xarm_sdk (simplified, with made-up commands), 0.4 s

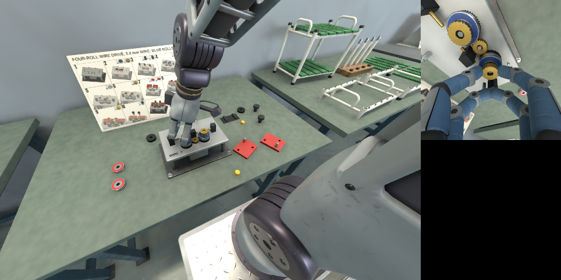R 635 118 130, 14 25 -96, -87 49 0, 19, tips 19 -18 146, 18 17 145, -18 5 141, -18 -5 141. Base. Head -24 48. Camera 316 158 443, 61 -27 -74, -41 -91 0
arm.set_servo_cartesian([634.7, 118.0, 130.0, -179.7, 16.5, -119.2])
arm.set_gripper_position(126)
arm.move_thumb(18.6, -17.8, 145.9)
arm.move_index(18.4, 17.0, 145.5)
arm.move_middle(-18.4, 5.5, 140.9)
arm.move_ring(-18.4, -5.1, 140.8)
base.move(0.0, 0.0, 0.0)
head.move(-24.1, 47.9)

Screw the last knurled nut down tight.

arm.set_servo_cartesian([641.1, 112.1, 130.4, -179.9, 16.9, -156.9])
arm.set_gripper_position(29)
arm.move_thumb(18.6, -3.5, 140.0)
arm.move_index(18.4, -2.7, 137.7)
arm.move_middle(-18.4, -1.5, 138.5)
arm.move_ring(-18.4, 1.5, 138.4)
base.move(0.0, -0.1, 0.0)
head.move(-24.2, 47.9)
